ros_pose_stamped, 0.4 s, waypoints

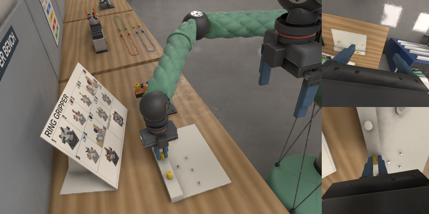R 889 94 51, 0 0 -100, -99 -11 0, 15. L 655 302 375, 0 0 -100, 0 100 0, 110. Camera 964 657 686, -13 -78 -61, -97 24 -10
right_pose: {position: {x: 0.8888, y: 0.0943, z: 0.0513}, orientation: {x: 0.745, y: -0.667, z: 0.000, w: 0.002}}
right_gripper: {position: 0.0145}
left_pose: {position: {x: 0.6550, y: 0.3018, z: 0.3754}, orientation: {x: 0.000, y: -1.000, z: 0.000, w: 0.001}}
left_gripper: {position: 0.1100}

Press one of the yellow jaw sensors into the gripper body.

right_pose: {position: {x: 0.8864, y: 0.0847, z: 0.1013}, orientation: {x: 0.748, y: -0.664, z: 0.002, w: 0.000}}
right_gripper: {position: 0.0000}
left_pose: {position: {x: 0.6544, y: 0.3015, z: 0.3756}, orientation: {x: 0.000, y: -1.000, z: -0.001, w: 0.001}}
